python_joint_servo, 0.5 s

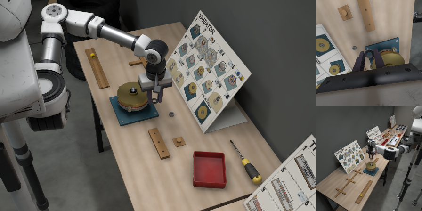R joints -79 102 91 124 80 83 -130, 622 115 962, -1 0 -100, -100 7 1, 27. Torso joints 669. Base. Camera 248 -831 1982, 26 64 -72, 93 -36 3
arm.servo_j([-1.379, 1.788, 1.582, 2.161, 1.394, 1.449, -2.273])
arm.gripper.move(0.027)
torso.move(0.669)
base.move(0.000, 0.000, 0.000)

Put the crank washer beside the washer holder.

arm.servo_j([-1.054, 1.728, 1.696, 2.078, 1.493, 1.384, -2.339])
arm.gripper.move(0.000)
